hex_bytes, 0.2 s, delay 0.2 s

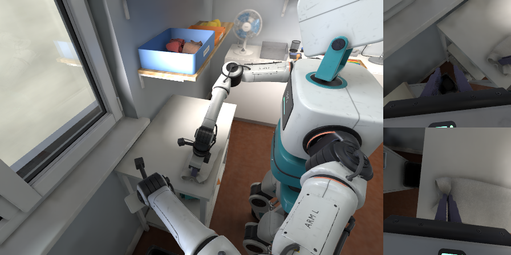R -5 741 519, -16 99 6, 33 -1 95, 5. L -183 630 343, -31 86 39, 79 0 62, 40. Base. Camera 1545, -2 66 75, 100 2 0

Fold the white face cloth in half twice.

81B866723807803801FFF800800800800800800AFB800800800
